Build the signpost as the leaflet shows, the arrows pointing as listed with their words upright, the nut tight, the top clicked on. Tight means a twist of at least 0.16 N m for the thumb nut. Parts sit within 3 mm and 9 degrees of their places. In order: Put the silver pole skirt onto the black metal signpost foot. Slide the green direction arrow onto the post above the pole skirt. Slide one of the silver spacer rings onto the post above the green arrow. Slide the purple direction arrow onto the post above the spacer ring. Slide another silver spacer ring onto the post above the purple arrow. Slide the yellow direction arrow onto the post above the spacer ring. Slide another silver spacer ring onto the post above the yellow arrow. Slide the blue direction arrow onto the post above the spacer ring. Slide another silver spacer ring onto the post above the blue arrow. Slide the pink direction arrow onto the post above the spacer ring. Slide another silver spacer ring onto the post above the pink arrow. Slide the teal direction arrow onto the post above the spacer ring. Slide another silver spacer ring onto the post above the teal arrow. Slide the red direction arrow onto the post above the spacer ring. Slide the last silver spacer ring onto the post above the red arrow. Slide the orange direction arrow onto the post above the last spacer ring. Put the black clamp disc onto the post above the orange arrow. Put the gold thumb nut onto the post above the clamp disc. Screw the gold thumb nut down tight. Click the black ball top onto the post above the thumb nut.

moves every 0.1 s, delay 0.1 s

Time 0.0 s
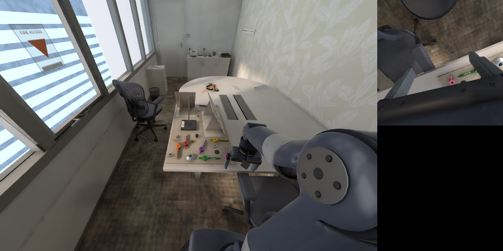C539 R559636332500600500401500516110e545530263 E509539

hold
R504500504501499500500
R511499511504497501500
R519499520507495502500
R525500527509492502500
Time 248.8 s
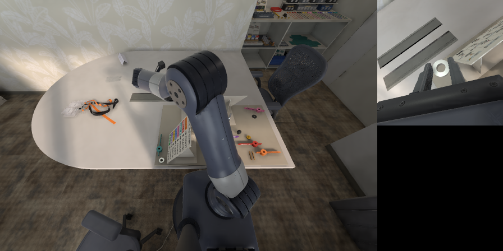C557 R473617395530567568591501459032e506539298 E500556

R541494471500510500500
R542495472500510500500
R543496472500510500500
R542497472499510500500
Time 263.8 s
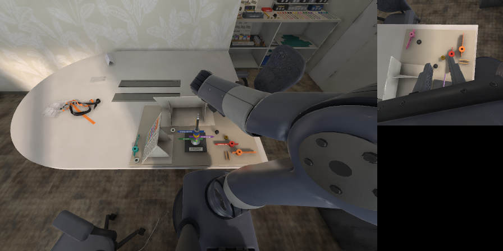C556 R554604346557579523537500407033e551518263 E500556

B500433500
B500437500
B501441500
B501447500
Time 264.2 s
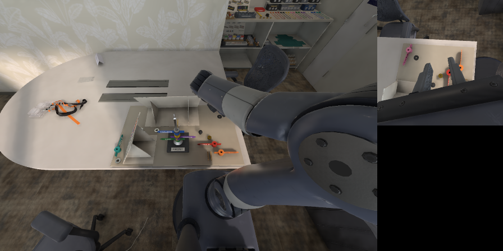C557 R554611343557579522536500407033e550525260 E500556

B500453500
B500462500
B500470500
B500480500
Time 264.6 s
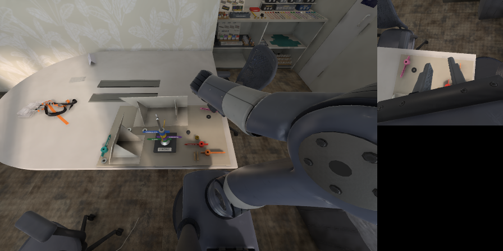C556 R551610344556579523538500407033e546524261 E500556

B500489500
hold
hold
hold
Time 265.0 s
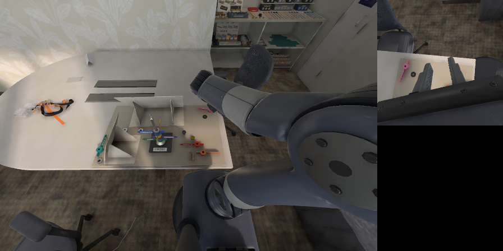C556 R544608345557579523537500407033e538522262 E500556

hold
R501500501
R500504505500501501500
R499509510500503501500
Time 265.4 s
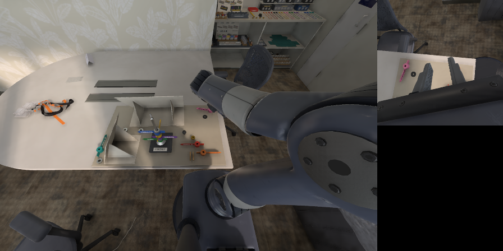C556 R544609346556579523537501407033e538522263 E500556

R499514517500504502500
R498518522500505502500
R497523527500506503500
R495526531500507503500
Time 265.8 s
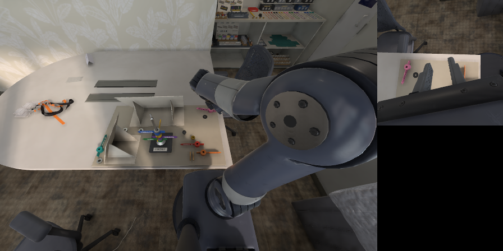C556 R543617355555581518529501404033e533523277 E500556

R495528532500508503500
R495528532500508503500
R496528533500507504500
R496527532500507504503
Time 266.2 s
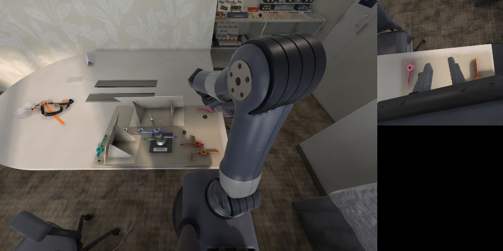C556 R541629369553584511517502402033e528529298 E500556

R495527532500508503500
R495528533500508503497
R495527533500507503500
R495527532500507503500
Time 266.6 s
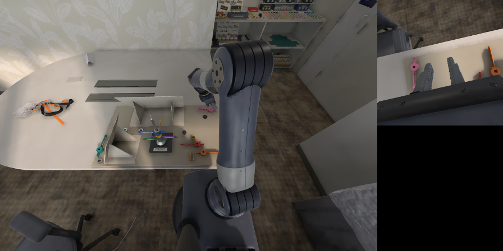C556 R538642384550586504505501400031e525540316 E500556

R495527532501507503500
R496527532501508504500
R496528532500508504500
R496528533500507503497
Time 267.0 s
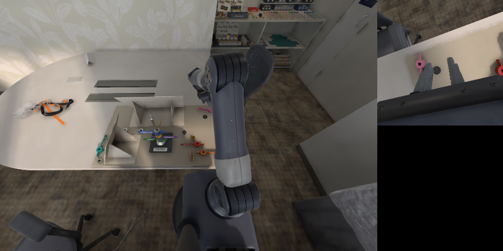C556 R536654398546589498493501400031e523554331 E500556

R496529532500507502500
R496530531500506502500
R496531529500505502500
R496533527501504502500
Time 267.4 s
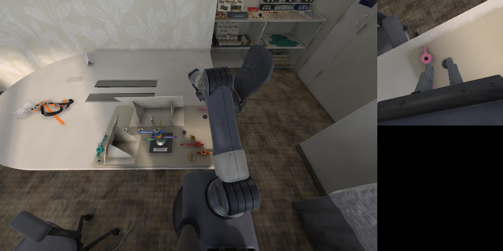C556 R534667412543590492484500401028e522573344 E500556

R496534524501503502500
R496536522
R496532518500500500503
R496528515
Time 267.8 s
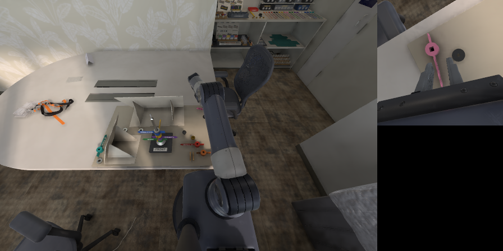C556 R532682422542590491481499402028e521594351 E500556

R497522512
R498518508501500500496
R499513505
R499508504
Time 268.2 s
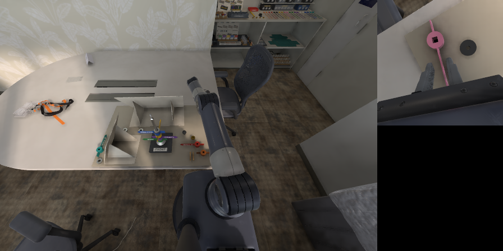C556 R530696424542590491481500402027e520614351 E500556

R500504502
hold
hold
hold
hold
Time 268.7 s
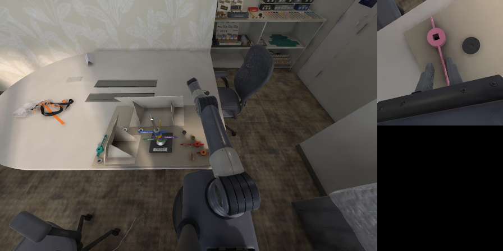C556 R530692427542590492481500402027e521611353 E500556

hold
R500498499
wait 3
R501501498500500500497
R501503498
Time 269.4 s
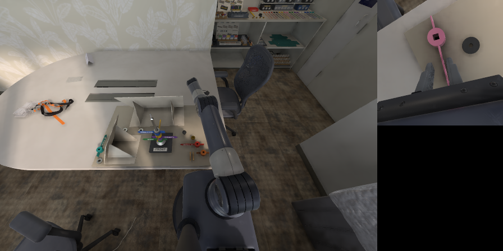C556 R530692427542590492481500402026e521610353 E500556

R501504498
R501505498500500501495
R501505498
R502504498
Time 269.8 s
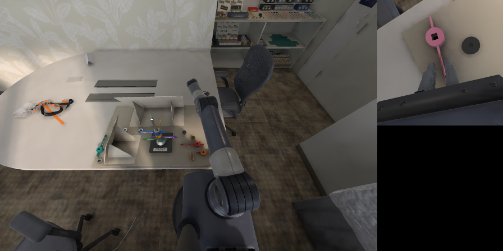C556 R530694426541591491481499402019e521611353 E500556

R501504498
R501504498501501500500
R501505498
R502504498
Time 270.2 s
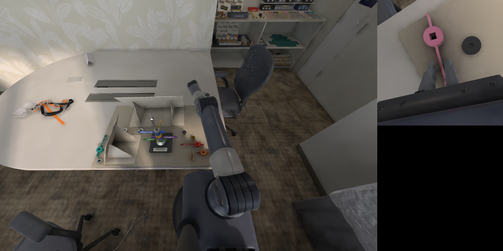C556 R531696426541591492480500402019e521612353 E500556

R502505498
R501505498
hold
R501501499
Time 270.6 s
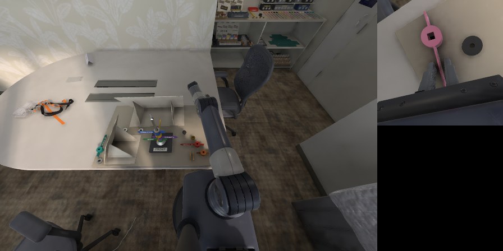C556 R531699425541591492480500402019e521613353 E500556

hold
hold
R500499499500500500481
hold
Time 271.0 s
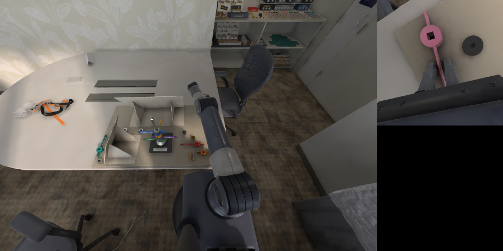C556 R531699425541591492480500402018e521613353 E500556

hold
R501499499
hold
hold
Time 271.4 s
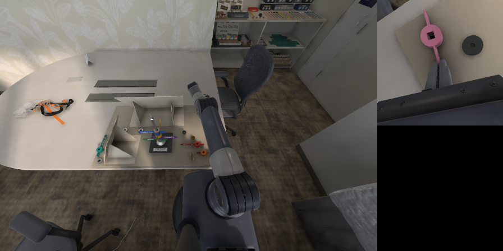C556 R531699425541591492480500402002e521613353 E500556

R501492499
R500485498
R500477495500499500500
R499472491500497500500
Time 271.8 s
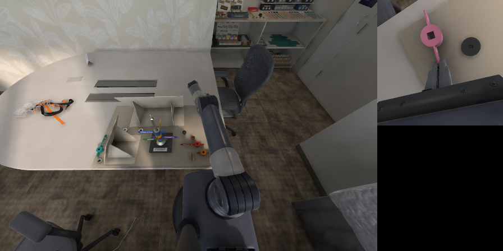C556 R530699423541591492481500402002e520612351 E500556

R497467482500493500500
R495467472500490500500
R494467468500488500500
R495469467499488500500
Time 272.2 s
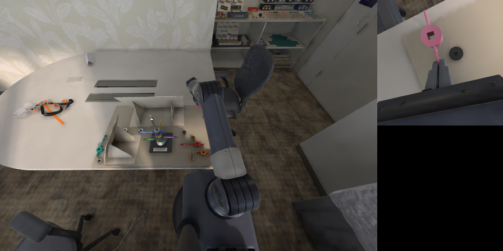C556 R528686413542591498494501400002e518586344 E500556

R494469467499488500500
R493469467499487500500
R491470467499487500500
R488471468500487500500
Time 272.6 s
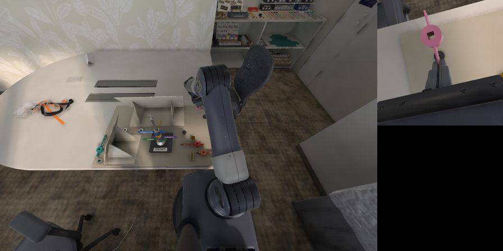C556 R526667401542591506514500401002e518559334 E500556

R486472468500486500500
R484472468500485500500
R483473469500485500500
R481474469499485500500
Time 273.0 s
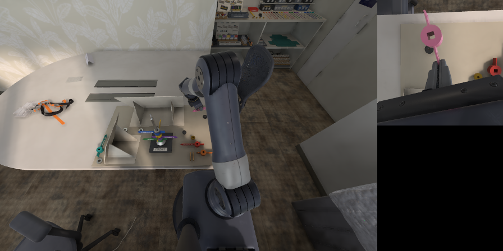C556 R519655387539591516536501407002e517544320 E500556

R480474470499484500500
R480475471500484500500
R479475471500484500500
R479475471499485500500
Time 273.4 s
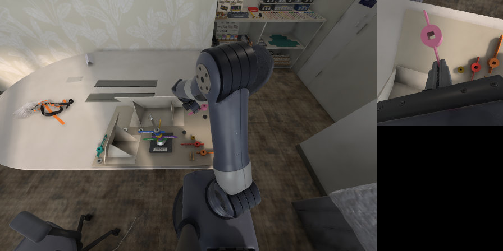C556 R509644375535591525557500418002e517534304 E500556

R479475472499484500500
R479477473500484500500
R479476473500484500500
R480476473499484500500
